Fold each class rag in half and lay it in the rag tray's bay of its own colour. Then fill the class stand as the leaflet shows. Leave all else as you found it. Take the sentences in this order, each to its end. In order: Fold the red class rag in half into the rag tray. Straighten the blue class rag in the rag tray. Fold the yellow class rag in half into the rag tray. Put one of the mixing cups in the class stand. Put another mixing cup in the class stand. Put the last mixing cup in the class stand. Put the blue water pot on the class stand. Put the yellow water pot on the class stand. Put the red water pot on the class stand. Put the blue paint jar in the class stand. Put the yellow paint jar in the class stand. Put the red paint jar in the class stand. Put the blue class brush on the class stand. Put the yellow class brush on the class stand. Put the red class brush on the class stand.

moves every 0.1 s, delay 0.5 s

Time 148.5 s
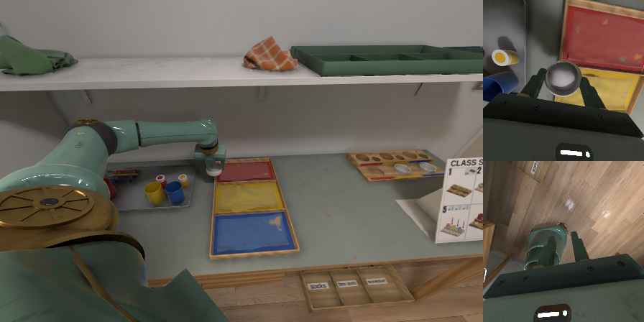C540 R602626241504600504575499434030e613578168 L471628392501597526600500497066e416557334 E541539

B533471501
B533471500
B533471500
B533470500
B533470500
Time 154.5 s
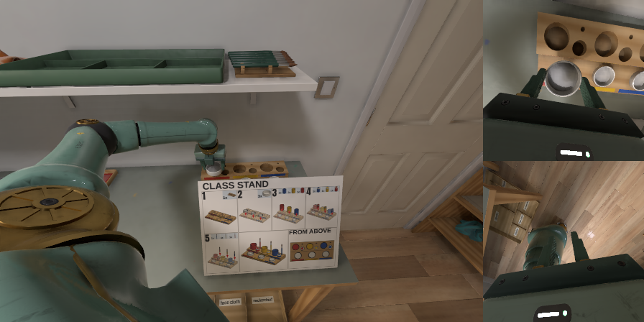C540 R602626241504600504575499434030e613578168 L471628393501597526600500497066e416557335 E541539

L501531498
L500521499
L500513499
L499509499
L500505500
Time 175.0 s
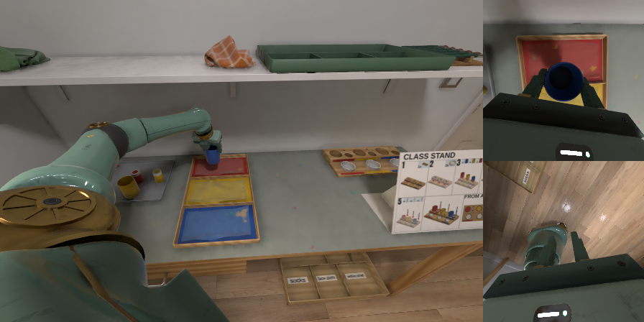C540 R602626241504600504575499434030e612578168 L467622417508591541598500480063e419560336 E541539

B530475500
B531474500
B531474500
B532474500
B532473499
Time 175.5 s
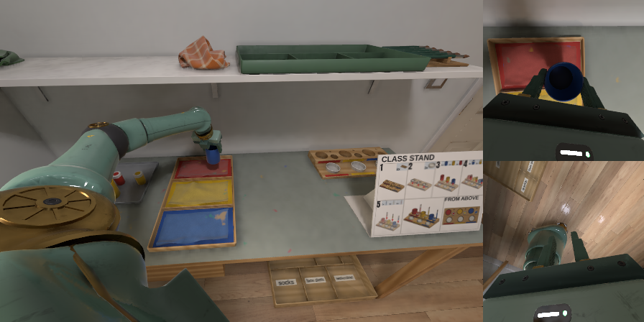C540 R602626241504600504575499434030e613578168 L467622417508591541598500480063e421560337 E541539

B532473500
B532473500
B532473500
B533473500
B533472500
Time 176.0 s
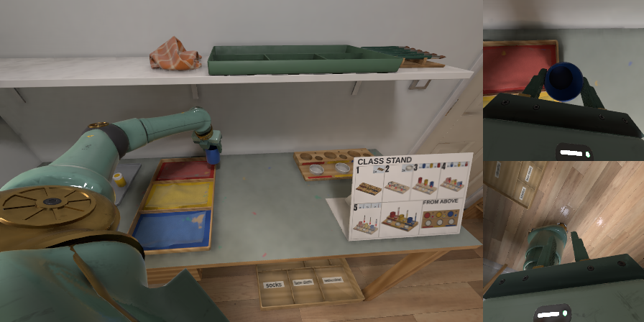C540 R602626241504600504575499434030e613578168 L467623417508591541598500480063e421560336 E541539

B533472500
B533472499
B533473499
B533473500
B533472500
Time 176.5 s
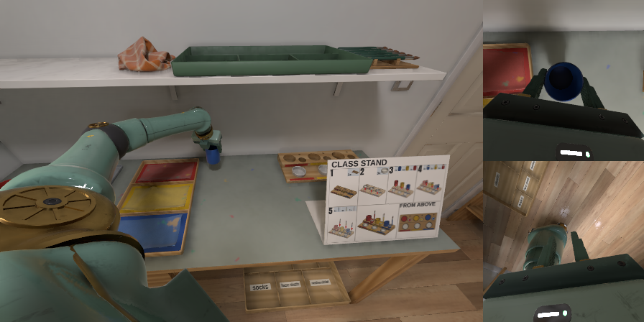C540 R602626241504600504575499434030e613578168 L467623417508591541598500480063e421560336 E541539

B533472500
B533473500
B532473500
B532473500
B533473500
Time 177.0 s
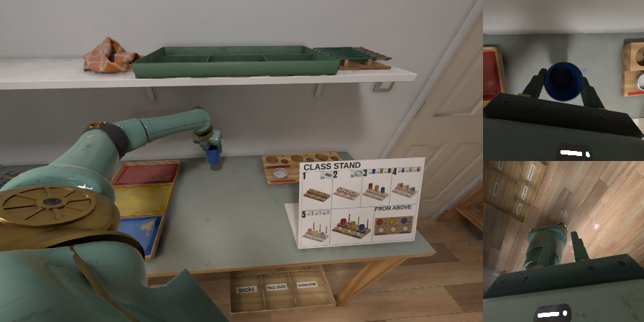C540 R602626241504600504575499434030e611578168 L467623417508591541598500480063e419560336 E541539

B532473500
B532473500
B532474500
B531474500
B530474499
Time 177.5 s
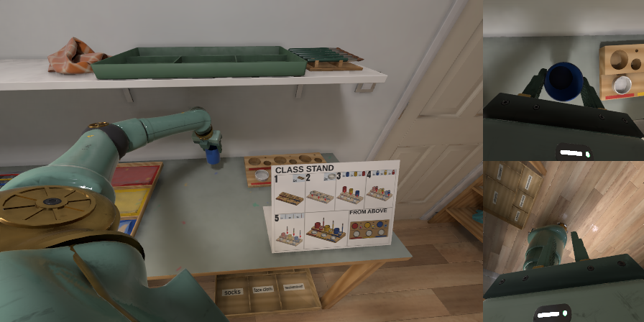C539 R602626241504600504575499434030e614578169 L467622417508591541598500480063e421560337 E541539

B530474499
B530475500
B530475500
B529476500
B529476500
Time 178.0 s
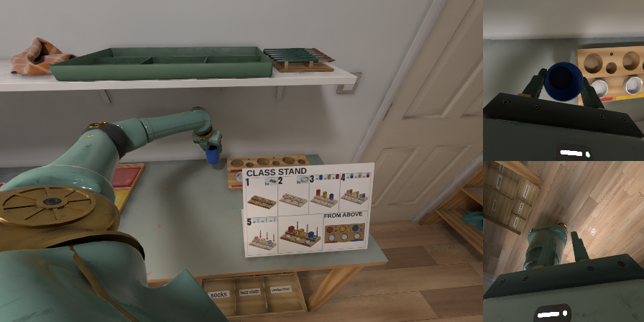C540 R602626241504600504575499434030e611578168 L467623417508591541598500480063e419560336 E541539

B528476500
B528477500
B527478500
B526478500
B526478500
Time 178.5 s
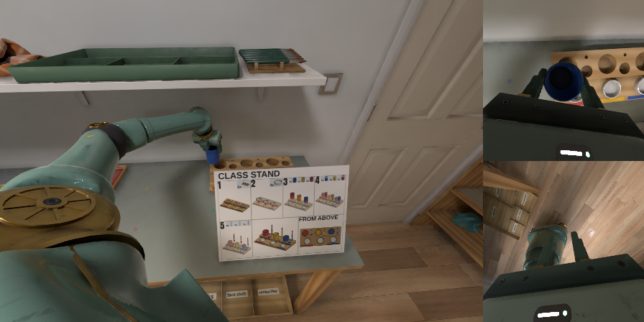C540 R602626241504600504575499434030e611578168 L467622417508591541598500480063e419560336 E541539

B525479500
B524480500
B524480500
B523481500
B522482499
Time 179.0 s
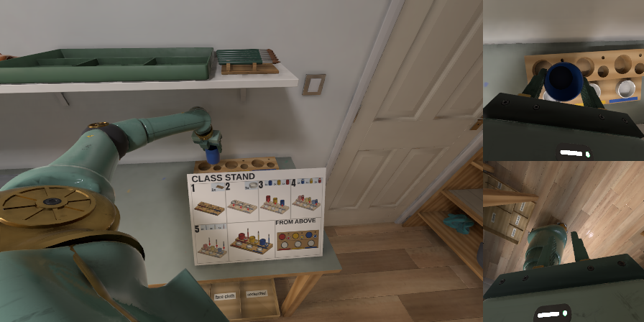C540 R602626241504600504575499434030e612578168 L467622417508591541598500480063e419560336 E541539

B522482499
B521482500
B520483500
B519484500
B518485500
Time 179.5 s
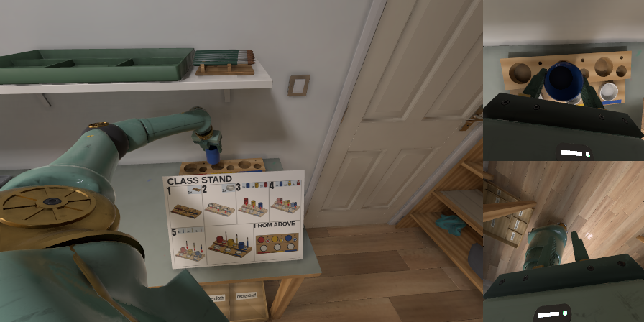C540 R602626241504600504575499434030e613578168 L467622417508591541598500480063e421560337 E541539

B517486500
B516486500
B516487500
B515488500
B514488500
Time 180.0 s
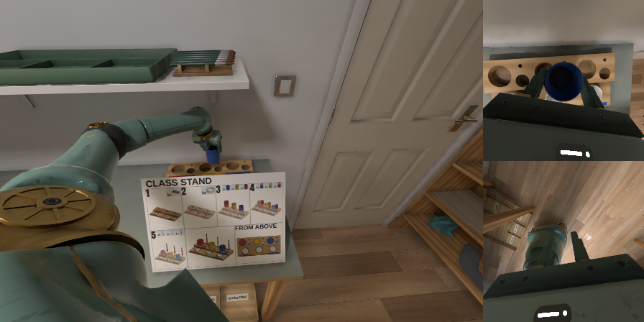C540 R602626241504600504575499434030e612578168 L467622417508591541598500480063e420560336 E541539

B513489500
B511490500
B510491500
B510492500
B509493500
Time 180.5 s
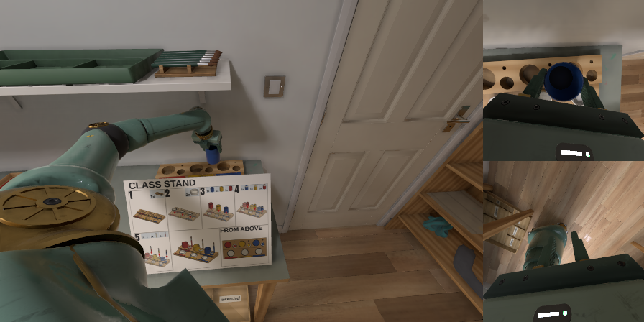C540 R602626241504600504575499434030e612578168 L467622417508591541598500480063e420560336 E541539

B508494500
B507494500
B506495500
B505496500
B504497500
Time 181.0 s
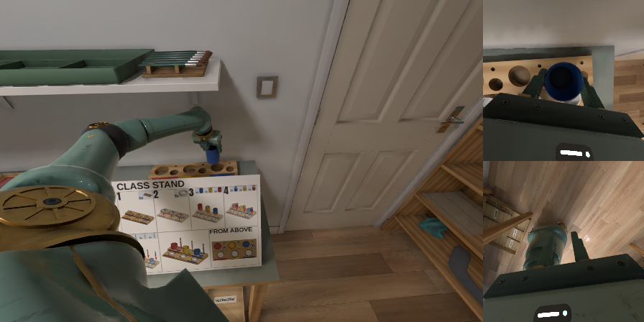C540 R602626241504600504575499434030e613578168 L467622417508591541598500480063e420560337 E541539

B503498500
hold
B501499500
hold
hold
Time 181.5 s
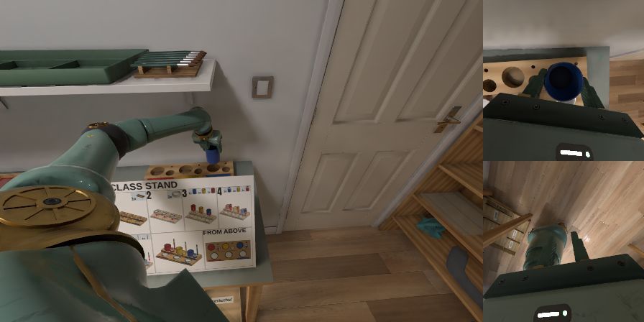C540 R602626241504600504575499434030e613578168 L467622417508591541598500480063e421560337 E541539

hold
hold
L493510503
L488521506
L491523504
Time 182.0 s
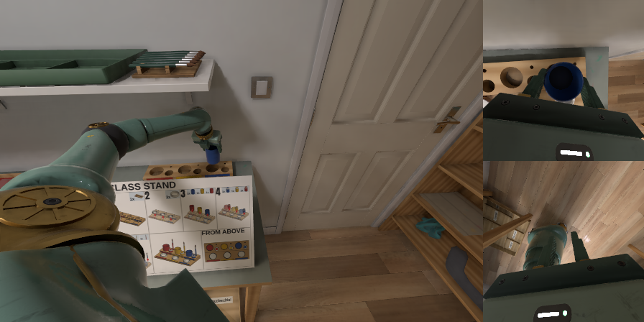C540 R602626241504600504575499434030e613578168 L467622417508591541598500480063e421560337 E541539

L497519501
L500513499
L500509499
L500504500
hold
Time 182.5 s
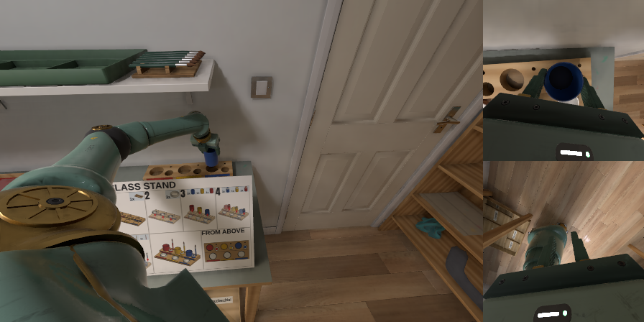C540 R602626241504600504575499434030e613578168 L464628419508591541598500480063e422561337 E541539

hold
hold
L500501499
L501503499
L501505500
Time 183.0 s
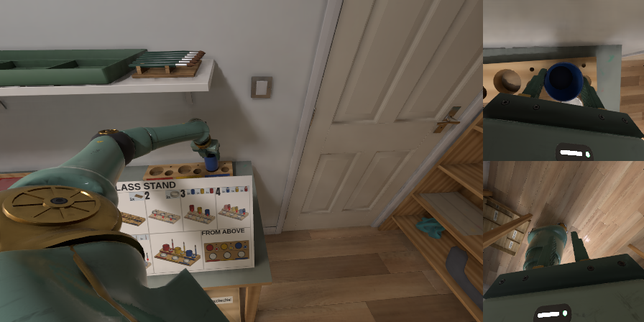C540 R602626241504600504575499434030e613578168 L464634419508591541598500480063e423564337 E541539

L500505500
L500505500
L500505499
L500504499
L499502500
hold
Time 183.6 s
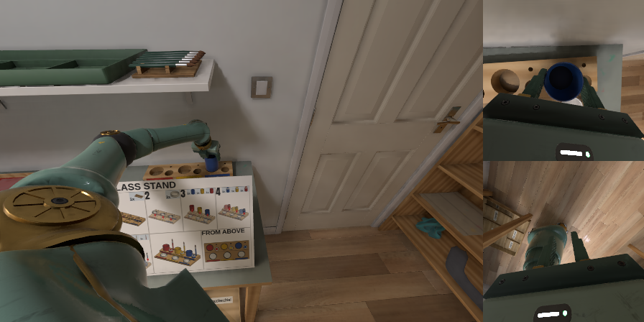C540 R602626241504600504575499434030e613578168 L464636419508591541598500480063e424565337 E541539

L500500500
hold
hold
L500501500
L500503499
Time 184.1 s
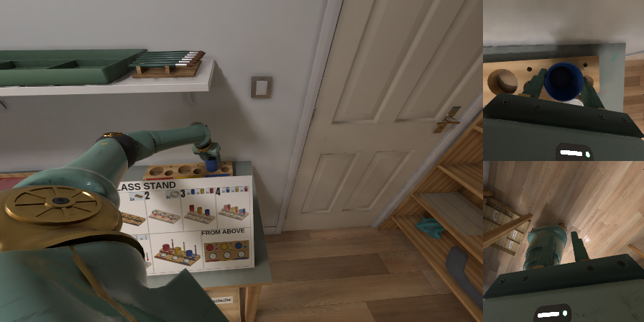C540 R602626241504600504575499434030e613578168 L464638419508591541598500480063e425566337 E541539

L500506499
L500508499
L499509500
L499509500
L500507500
L500505499
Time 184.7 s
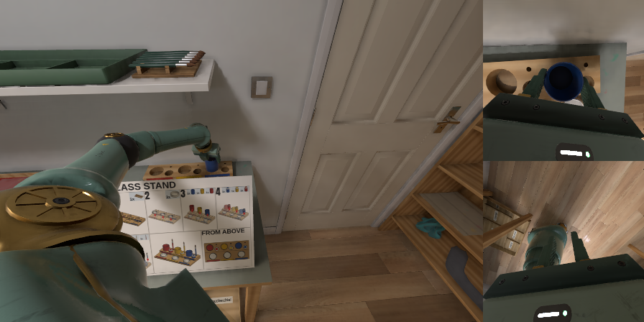C540 R602626241504600504575499434030e613578168 L464639419508591541598500480063e425566337 E541539

hold
hold
L500503500
L500502500499500500517
L500501500
